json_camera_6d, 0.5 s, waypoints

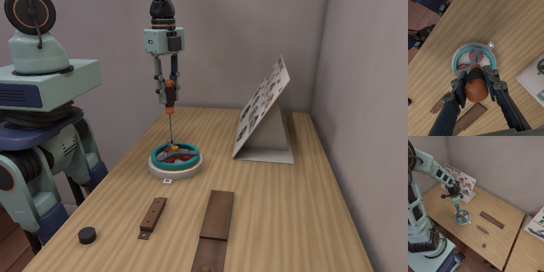R -104 -120 862, 2 91 41, 69 -31 66, 31. Base. Camera 466, -1 -91 -42
{"arm": {"position": [-0.104, -0.120, 0.862], "rotation": [-0.726, -0.273, 0.631, 0.688, -0.309, 0.657], "gripper": 0.031}, "base": [0.000, 0.000, 0.000]}

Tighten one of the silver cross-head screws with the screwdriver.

{"arm": {"position": [-0.100, -0.118, 0.862], "rotation": [0.206, -0.410, 0.888, 0.978, 0.080, -0.190], "gripper": 0.020}, "base": [0.000, 0.000, 0.000]}
